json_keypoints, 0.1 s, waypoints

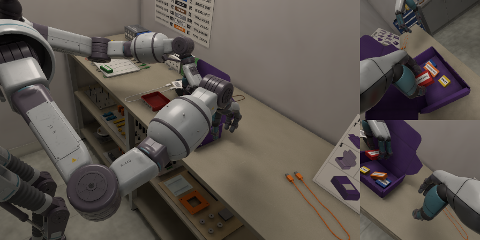R 635 -549 1032, 1 0 -100, 98 21 1, 60, tips 22 18 153, 29 98 155, 6 98 155. L 727 -244 968, 0 0 -100, 0 100 0, 39, tips 21 -29 153, 30 -87 155, 6 -88 154. Base. Camera -48 -1167 1697, 50 65 -57, 81 -58 6
{"right": {"points": [634.2, -549.5, 1151.6, 595.8, -557.3, 1031.3, 673.9, -541.0, 1031.8], "thumb": [21.5, 18.1, 153.3], "index": [29.4, 98.0, 154.9], "middle": [5.7, 98.5, 155.0]}, "left": {"points": [727.6, -243.8, 1088.4, 727.4, -214.8, 968.4, 727.3, -273.5, 968.5], "thumb": [20.5, -28.5, 153.5], "index": [30.1, -87.2, 154.6], "middle": [5.6, -88.0, 154.4]}, "base": [0.0, 0.0, 0.000]}

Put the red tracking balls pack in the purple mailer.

{"right": {"points": [633.9, -550.2, 1151.0, 595.5, -557.9, 1030.8, 673.6, -541.6, 1031.3], "thumb": [21.5, 17.7, 153.3], "index": [29.4, 97.4, 154.9], "middle": [5.6, 98.3, 154.9]}, "left": {"points": [726.4, -248.1, 1066.9, 726.2, -226.2, 946.9, 726.2, -270.7, 947.0], "thumb": [21.3, -42.7, 150.9], "index": [29.7, -77.5, 152.8], "middle": [5.8, -83.1, 153.2]}, "base": [0.2, 0.2, 0.000]}
